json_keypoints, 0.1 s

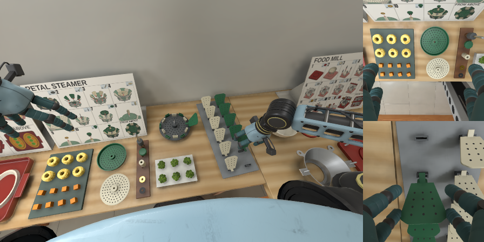R 325 -319 96, 8 1 -100, -6 100 0, 55, tips 19 -35 131, 19 35 131, -19 38 131, -19 -38 131. L 368 322 322, 0 0 -100, 0 -100 0, 112, tips 19 66 131, 19 -66 131, -19 -66 131, -19 66 131. Base. Head -9 57. Camera 121 -11 640, 53 -8 -84, -15 -99 0
{"right": {"points": [315.9, -320.1, 215.7, 327.4, -356.2, 96.0, 323.1, -281.8, 96.3], "thumb": [18.6, -35.3, 131.3], "index": [18.6, 35.4, 131.2], "middle": [-18.6, 38.3, 131.2], "ring": [-18.6, -38.0, 131.1]}, "left": {"points": [368.0, 321.6, 441.9, 367.7, 255.9, 321.9, 367.7, 387.6, 322.0], "thumb": [18.6, 66.1, 131.0], "index": [18.6, -66.1, 131.0], "middle": [-18.6, -66.1, 131.0], "ring": [-18.6, 66.2, 131.0]}, "base": [0.0, 0.0, 0.000], "head": [-0.152, 0.998]}

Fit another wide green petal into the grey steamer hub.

{"right": {"points": [319.8, -318.3, 250.9, 330.6, -354.7, 131.1, 327.5, -280.1, 131.4], "thumb": [18.6, -35.5, 131.3], "index": [18.6, 35.8, 131.3], "middle": [-18.6, 17.3, 128.2], "ring": [-18.6, -18.1, 128.0]}, "base": [-0.1, 0.2, 0.000], "head": [-0.150, 0.998]}
